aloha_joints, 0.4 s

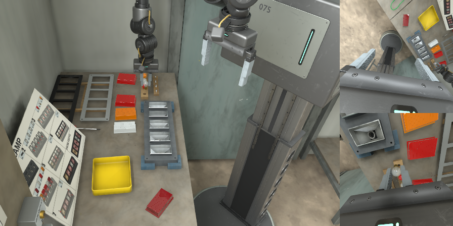R joints 23 93 -105 110 -8 -18 42, 101 -575 104, 1 0 -100, 76 -65 1, 24. L joints 137 -4 -97 118 -55 36 -139, 314 -39 541, 0 0 -100, 0 -100 0, 110. Torso joints 944. Base. Camera 890 315 967, -55 -51 -66, -71 70 6
[2.399, -0.076, -1.695, 2.061, -0.957, 0.623, -2.426, 1.00, 0.409, 1.615, -1.841, 1.923, -0.140, -0.311, 0.739, 0.21, 0.944, 0.000, 0.000, 0.000]

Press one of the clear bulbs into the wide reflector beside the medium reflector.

[2.399, -0.075, -1.695, 2.062, -0.957, 0.623, -2.427, 1.00, 0.478, 1.512, -1.737, 2.083, -0.359, -0.539, 0.908, 0.16, 0.944, 0.000, 0.000, 0.000]
